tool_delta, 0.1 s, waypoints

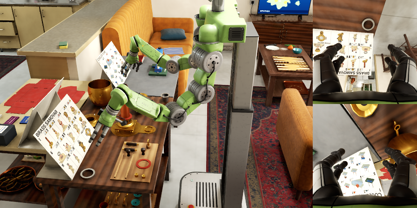R -207 909 2104, -24 94 22, -66 1 -75, 95, tips 18 -55 147, 18 55 146, -18 55 146, -18 -55 146. L -295 865 1261, -52 85 4, -8 1 -100, 109, tips 18 63 147, 18 -63 147, -18 -63 147, -18 62 147. Base. Camera 1111, -1 49 87, 100 2 0

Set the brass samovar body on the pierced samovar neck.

R499497501500500500499t500500500i500499500m500499500r500501500 L500496498499499502501t500499500i500500500m500500500r500500500 B489450558
